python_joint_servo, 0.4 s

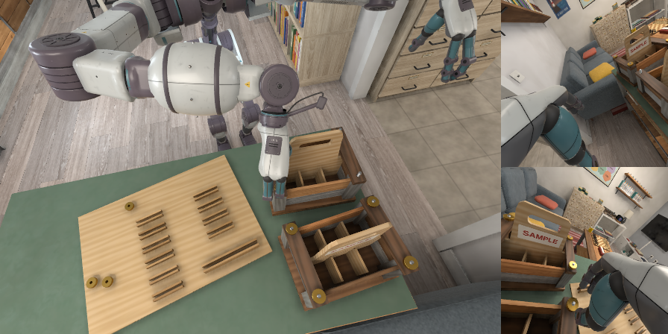R joints 143 26 -102 97 68 -92 103, 828 -34 947, 0 0 -100, 85 -53 0, 41, tips 21 27 153, 33 89 154, 9 88 154. L joints 83 72 -14 110 72 -93 24, 680 500 1045, 0 0 -100, -100 -1 0, 119, tips 21 14 152, 30 -130 154, 6 -130 154. Torso joints 281. Camera 1088 -155 1523, -49 11 -86, 34 94 -7
right.servo_j([2.493, 0.454, -1.783, 1.701, 1.186, -1.597, 1.790])
right.gripper.move(0.041)
right.move_thumb(0.021, 0.027, 0.153)
right.move_index(0.033, 0.089, 0.154)
right.move_middle(0.009, 0.088, 0.154)
left.servo_j([1.446, 1.255, -0.237, 1.928, 1.251, -1.626, 0.414])
left.gripper.move(0.119)
left.move_thumb(0.021, 0.014, 0.152)
left.move_index(0.030, -0.130, 0.154)
left.move_middle(0.006, -0.130, 0.154)
torso.move(0.281)

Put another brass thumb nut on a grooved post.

right.servo_j([2.521, 0.689, -1.787, 1.784, 1.163, -1.471, 1.538])
right.gripper.move(0.040)
left.servo_j([1.445, 1.255, -0.236, 1.927, 1.251, -1.625, 0.412])
